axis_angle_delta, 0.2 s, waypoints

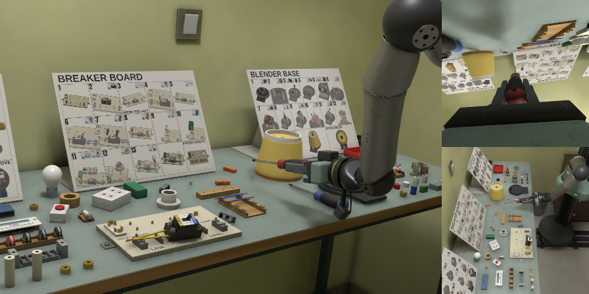R 482 -166 112, 66 -73 -19, 74 67 5, 32. Camera 601 1122 500, 5 -96 -27, -99 -7 9

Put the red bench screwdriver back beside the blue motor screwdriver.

position: -1.4 -0.2 -1.1; rotation: -0.81 -0.43 0.40 1.9; gripper: 0.0
